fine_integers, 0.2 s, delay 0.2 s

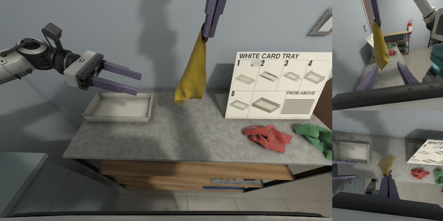R 478 -104 1275, 0 0 -100, -9 -100 0, 2. L 461 99 1135, -1 -94 -34, -100 1 -1, 70. Base. Head 0 49. Camera 148 0 1354, 66 0 -75, 0 -100 0
47798,-10435,127455,31375,-1342,60,181,46078,9890,113488,14483,-14732,10227,7006,0,0,0,-1,8478

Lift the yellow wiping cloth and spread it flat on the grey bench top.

47837,-10285,127462,30832,-5953,53,0,46077,9883,113507,14482,-14732,10227,7006,-12,0,0,29,8466
